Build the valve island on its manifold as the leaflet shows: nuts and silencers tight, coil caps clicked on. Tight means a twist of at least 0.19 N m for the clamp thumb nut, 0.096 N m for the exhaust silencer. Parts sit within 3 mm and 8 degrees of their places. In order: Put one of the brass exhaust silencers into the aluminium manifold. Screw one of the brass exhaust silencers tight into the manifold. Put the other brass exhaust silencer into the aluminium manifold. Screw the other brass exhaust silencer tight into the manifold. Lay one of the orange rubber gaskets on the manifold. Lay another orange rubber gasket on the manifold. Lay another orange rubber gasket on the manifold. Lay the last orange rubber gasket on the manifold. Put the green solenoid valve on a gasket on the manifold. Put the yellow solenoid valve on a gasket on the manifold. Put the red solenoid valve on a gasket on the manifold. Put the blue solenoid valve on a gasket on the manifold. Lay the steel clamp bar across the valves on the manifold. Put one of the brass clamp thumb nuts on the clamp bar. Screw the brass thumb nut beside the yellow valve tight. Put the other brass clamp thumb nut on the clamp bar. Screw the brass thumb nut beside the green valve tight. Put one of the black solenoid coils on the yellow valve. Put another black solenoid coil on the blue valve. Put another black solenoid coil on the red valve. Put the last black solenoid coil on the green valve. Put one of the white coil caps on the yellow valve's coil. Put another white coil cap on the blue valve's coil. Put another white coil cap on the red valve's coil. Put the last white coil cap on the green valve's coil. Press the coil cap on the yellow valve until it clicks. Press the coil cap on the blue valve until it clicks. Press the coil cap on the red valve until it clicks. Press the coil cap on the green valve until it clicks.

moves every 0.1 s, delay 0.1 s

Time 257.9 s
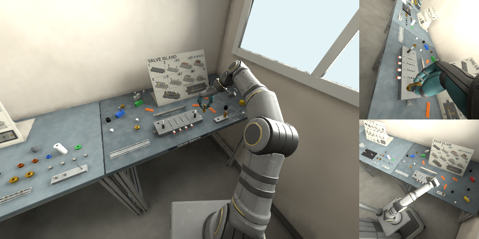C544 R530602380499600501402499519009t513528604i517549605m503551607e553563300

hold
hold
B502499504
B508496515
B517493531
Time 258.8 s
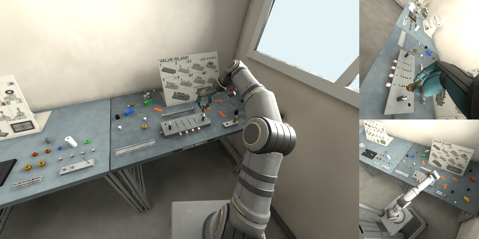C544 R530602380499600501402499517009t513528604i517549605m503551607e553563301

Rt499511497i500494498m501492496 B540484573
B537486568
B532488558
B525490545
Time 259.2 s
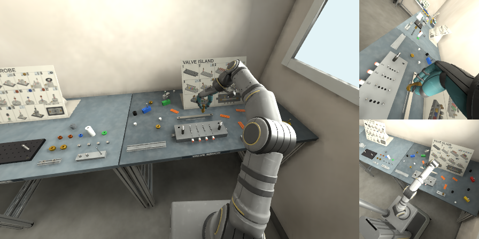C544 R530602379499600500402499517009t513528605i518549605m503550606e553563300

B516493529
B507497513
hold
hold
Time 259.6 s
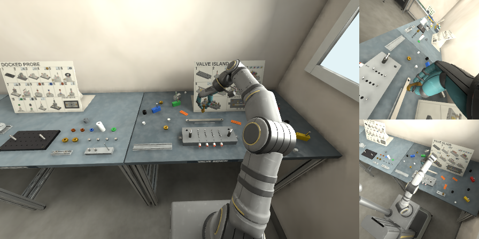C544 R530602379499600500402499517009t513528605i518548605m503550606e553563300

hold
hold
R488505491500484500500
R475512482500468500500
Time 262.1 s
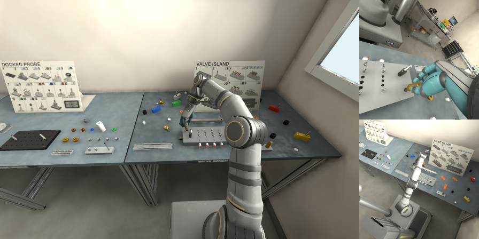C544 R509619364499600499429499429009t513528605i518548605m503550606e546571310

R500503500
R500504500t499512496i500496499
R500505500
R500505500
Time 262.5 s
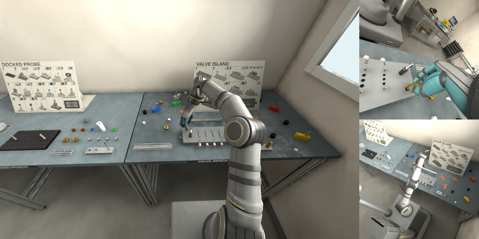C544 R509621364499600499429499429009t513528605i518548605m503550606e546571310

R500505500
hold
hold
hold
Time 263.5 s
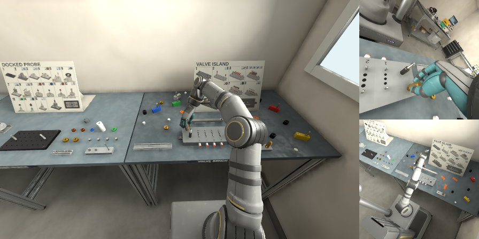C544 R509622364499600500426499432009t514527605i518548605m503549605e546570309

R497502502500571501500
R497502502500573501500
R498502503500574501500
R498503504500574500500
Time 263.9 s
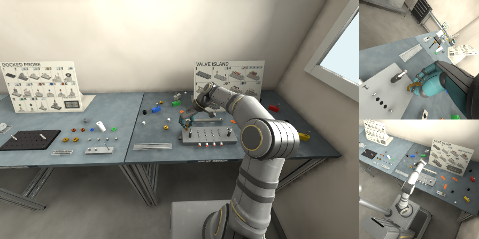C544 R508622365499600500400499502009t514526605i518547605m503548605e548557293

R499502504500572500500
R500502504501565500500
R500502504501557501500
R500502504501550501500
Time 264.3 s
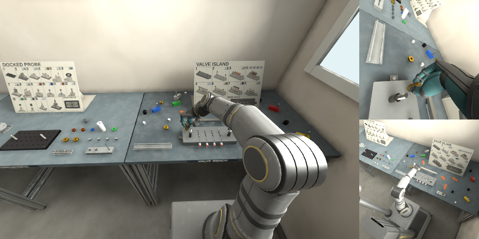C544 R509622367501600500434500575009t513526605i518547605m503548605e540549276

R500502503501547501500
R501502503501546500500
R501502503501546500500
R501502504501551500500
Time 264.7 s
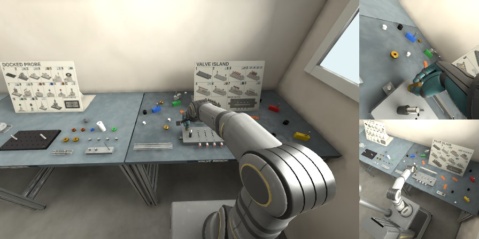C544 R509622367500600500484500599009t513526605i518547605m503549605e536548271

R502502504501559500500
R503501504501566499500
R503501504501570499500
R504501503501572499500
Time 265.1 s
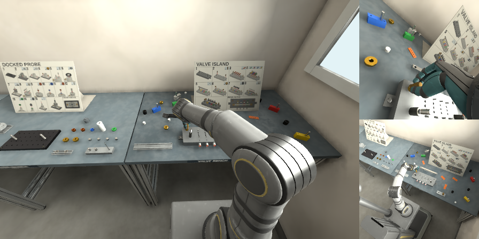C544 R510622367500600499545501589009t512527605i518547605m503549605e535550277

R504502502501573499500
R504502501500573498500t502514496i499498499
R504502500500573498500
R503501499500559498500
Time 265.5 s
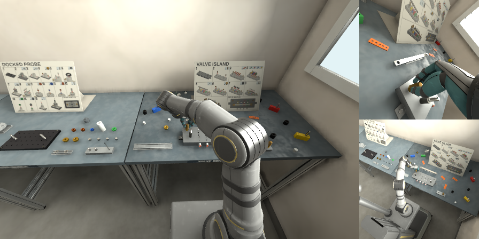C544 R511622367500600500596500527009t511527605i518546605m503550605e530557294

R502501499500536499500
hold
hold
hold
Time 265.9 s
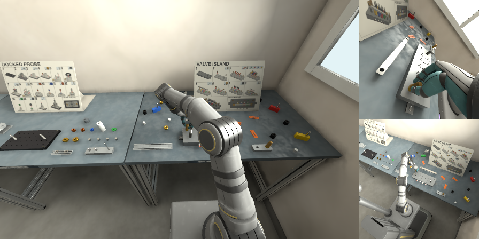C544 R512622366501600500597499476009t512527605i517547605m503550606e525565304

hold
Rt501506498i500499499m501497499
Rt500499500i500501500m500501500
hold
Rt500499500i500502500m500502500
Rt500498500i500503500m500502500
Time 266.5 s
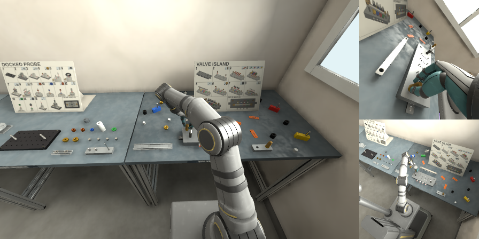C544 R512623366501600500597499475012t512526605i517548605m503551606e525565304

R501500500t500497500i500504500m500504500
Rt500493500i500508501m500507500
Rt500495500i500507501
Ri500506501
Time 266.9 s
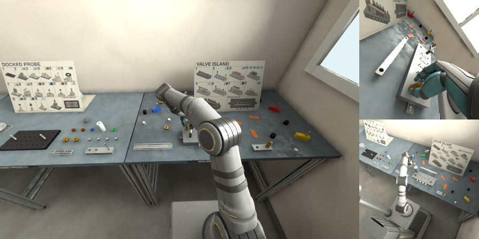C544 R512623366501600500597499475022t512521605i518554605m503557606e525565304

Ri500503500
hold
hold
R500500500500486500500
R498500500500463500500e512480478
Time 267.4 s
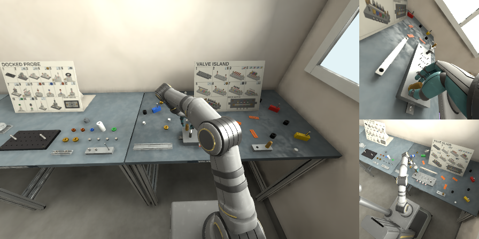C544 R512623366501600500597499475027t512519605i518558605m503559606e525565304

R498499499500443500500
R498498499500432500500
R499498498500429500500
R500499498500428500500
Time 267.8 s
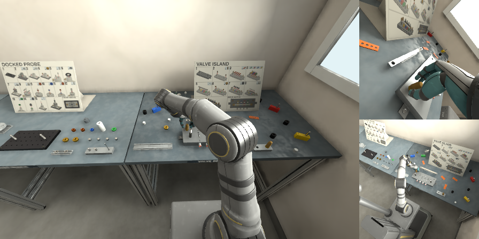C544 R511623367501600500596499527027t512519605i518559605m503559606e530557294

R500499498500429500500
R500500499500430500500
R500499499500435501500
R501499500501443501500
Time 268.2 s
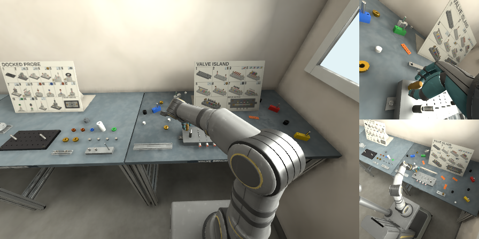C544 R510623367501600500545500589027t512519605i518559605m503559606e535550276

R502498502501450501500
R501498502501454501500
R502498502500455501500
R501498502500454502500
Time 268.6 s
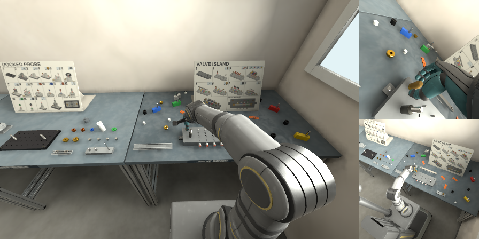C544 R510623366501600500484500599027t512519605i518559605m503559606e536548270

R500499502500451502500
R500499502500443502500
R499499501500435502500
R500498501500430502500
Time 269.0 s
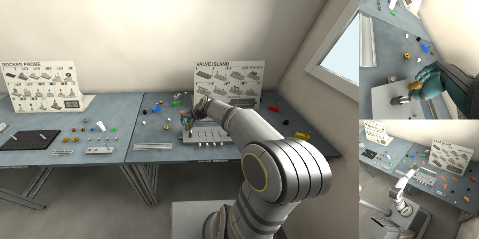C544 R509623366501600500427500568027t512519605i518559605m503559606e541550279

R500498501500428502500
R502499500499428501500
R502499500499427501500
R503500500499427500500
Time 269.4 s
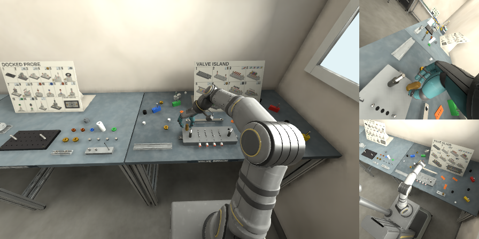C544 R508622366499600501400499503027t512519605i518559605m503559606e546556292

R502500501499435500500t500506499i500496500m501495499
R502501501499456500500t500507499i500495500m501494499
Rm500494500
Rt500504500i500495500m500495500
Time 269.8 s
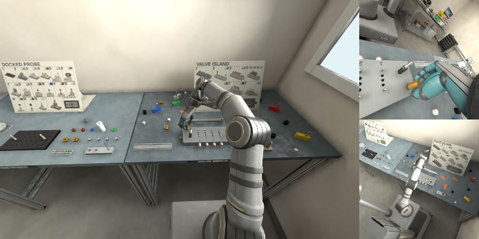C544 R509622365499600500425499434021t512523604i518556605m504556605e545569309

Ri500495500m500495500
Rt500503501i500495500m500495500
R501499500500507500500t500498500i500500499m500495500
R501499500500527500500m500495500
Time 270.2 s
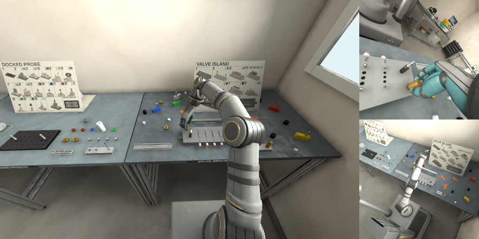C544 R509622365499600500429499430013t512526605i518552606m504550605e545571310

R501500500500549500500t500501499i500498499m500499499
R501500500500565500500t501507499i500495500m500499499
R501500500500571500500t501512498i500492499m500498499
R500499500500573500500t502514497i500491498m500497499
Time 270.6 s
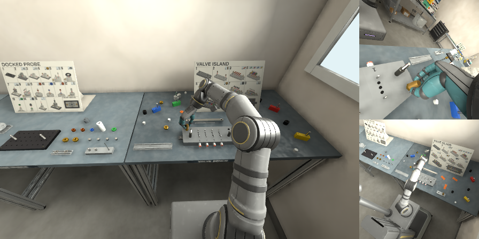C544 R509622365499600500406499466012t512525604i518552605m503548605e547563301

R500500500500573501500m500497498
R500500500500573501500
R500500500500571501500t504513496
R499500500500563500500t505513496m500498499
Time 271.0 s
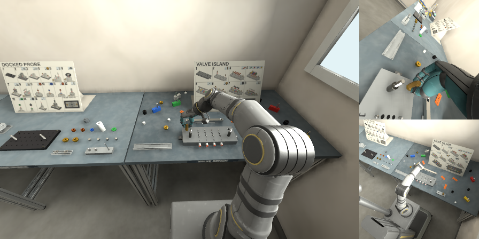C544 R509622366500600501412500547009t510527605i519550605m503547604e543552283

R499499500501555500500
R499500500501549500500
R498500500501547501500
R498500501501546501500
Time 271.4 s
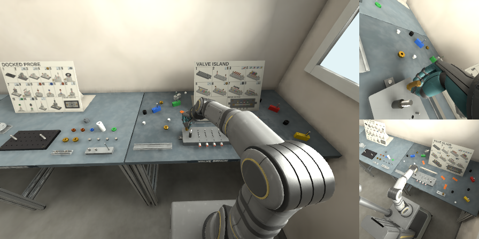C544 R510622367501600500461500592009t510527604i519550606m503547604e537549271

R498500501501546500500
R498500501501552500500t506512497i498492497
R498500502501560499500
R498499502501567499500
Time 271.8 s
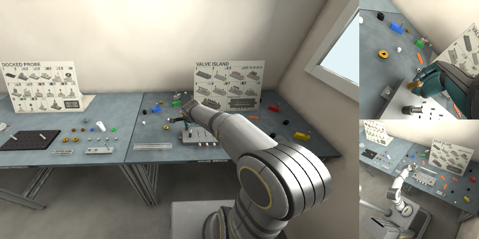C544 R510623366500600499522501597009t510528604i518551606m503547605e535549273

R499499503502571499500
R499499502502572499500
R499500502501573499500t507512496m501498499e483529559
R500500502500573499500
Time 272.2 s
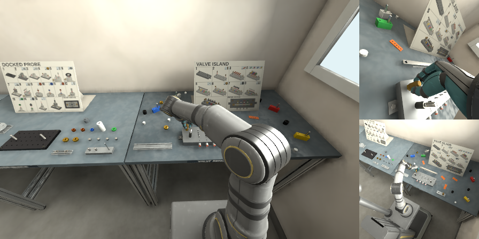C544 R511622366500600500580500560010t510527605i517550606m503547605e532553285

R500500502500571499500
R500500502500554499500
R500500502500531499500
hold
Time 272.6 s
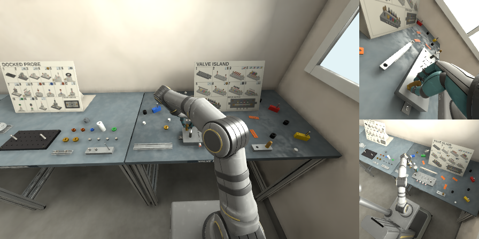C544 R511622365501600499598499480010t512528604i517551606m503549605e526565303

hold
hold
Rt504509497i500491497m500497499
Rt502504499i500496499m500499500
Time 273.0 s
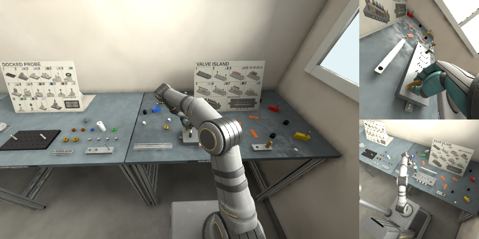C544 R511622365501600499597499475011t512527604i517552606m503549605e526566304

Rt500499500i500501500m500501500
Rt500499500
Rt500498500i500502500m500502500
Rt500498500i500502500m500502500
Rt500496500i500505500m500505500
Rt500494500i500506499m500509499
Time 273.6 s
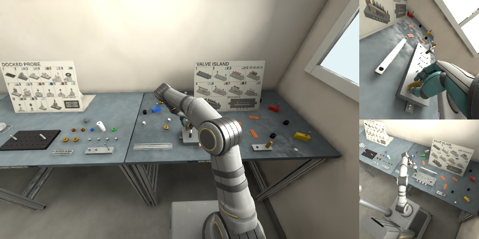C544 R511622366501600499597499475016t512525604i517554606m503552606e526566304

hold
Ri500502500m500504500
R501500500500499500500
R501500500500482500500
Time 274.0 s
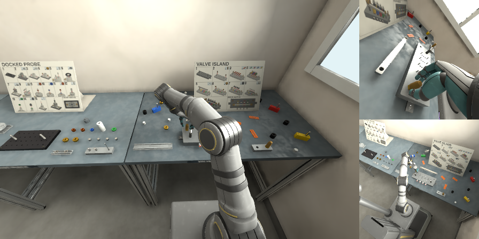C544 R511622366501600499597499475027t512520604i517559605m503560605e526566304

R500500500500459500500
R500499500500439500500
R500498499500431500500
R500498499500428500500
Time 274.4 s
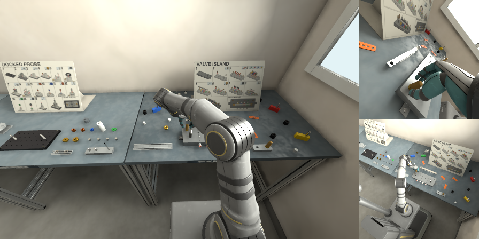C544 R511623366501600500598499521027t512520604i517559606m503559605e528560297

R500499499500428500500
R500500499500429500500
R500500499500431501500
R500499499500437501500
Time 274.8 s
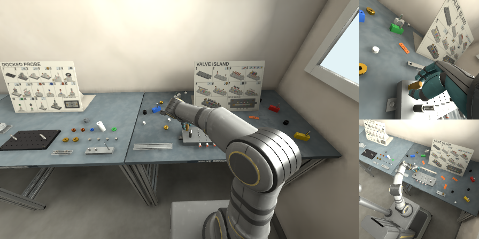C544 R510623367501600500550500586027t512520604i517559606m503559605e534550279

R501498500501444501500
R502498502501451501500
R502498502501454501500
R501499502501455501500
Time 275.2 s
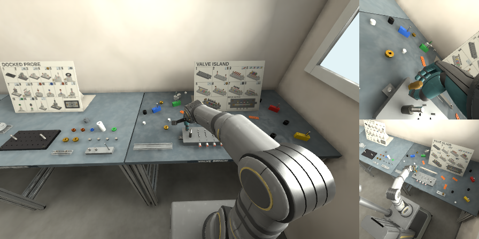C544 R510623366501600500481500598027t512520604i517559606m503559605e536548270

R501499502501454501500
R500499502500450502500
R500498502500442502500
R500498501500434502500e524514545
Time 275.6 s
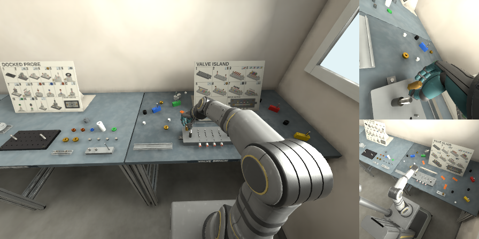C544 R509623366501600501431500573027t512520604i517559606m503559605e539549276

R500498501500429502500
R501499500500427501500
R502499500499427501500
R502500500499427500500
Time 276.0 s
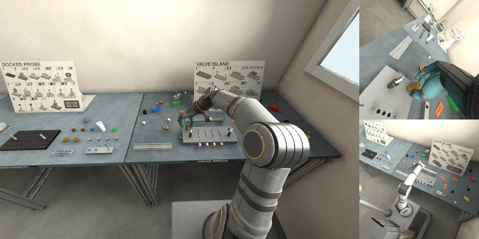C544 R508622366499600501400499509027t512519604i517559606m503559605e546554289

R503500501499428500500
R503501501499438500500
R503501501499460500500
hold
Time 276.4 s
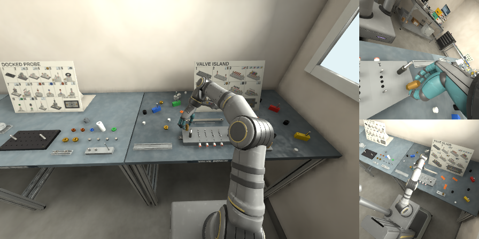C544 R509622365498600500423499436027t512519604i517559606m503559605e547568307

R501500499
Rt501506500i500494500m500495500
hold
Ri500493500m500495500
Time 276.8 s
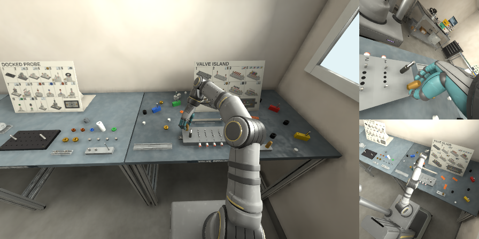C544 R509622365498600499429499429023t512522605i517557606m503557605e546571311

Rt500505500i500493500m500495500
Rt500504500i500493500m500495500
Rt500502500i500498499m500495500
R500500500500511500500t500499500m500495500
